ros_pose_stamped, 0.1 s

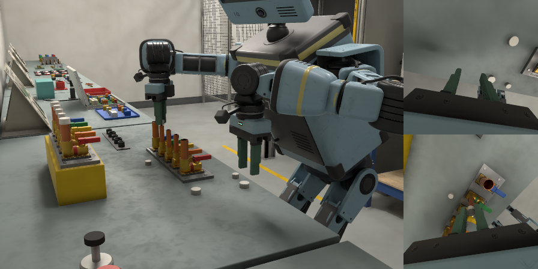R 485 -103 128, 0 0 -100, -69 -72 0, 19. L 406 316 90, 0 0 -100, 2 -100 0, 44. Base. Camera 877 1118 408, -39 -89 -25, -91 40 -1
right_pose: {position: {x: 0.4846, y: -0.1033, z: 0.1284}, orientation: {x: -0.928, y: 0.372, z: 0.000, w: 0.000}}
right_gripper: {position: 0.0185}
left_pose: {position: {x: 0.4057, y: 0.3159, z: 0.0902}, orientation: {x: 1.000, y: 0.008, z: 0.001, w: 0.002}}
left_gripper: {position: 0.0436}
base: {forward: 0.0000, left: 0.0000, turn_left: 0.000}

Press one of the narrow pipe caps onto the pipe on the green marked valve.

right_pose: {position: {x: 0.4844, y: -0.1033, z: 0.1243}, orientation: {x: -0.928, y: 0.372, z: 0.000, w: 0.000}}
right_gripper: {position: 0.0148}
base: {forward: -0.0001, left: 0.0001, turn_left: 0.000}
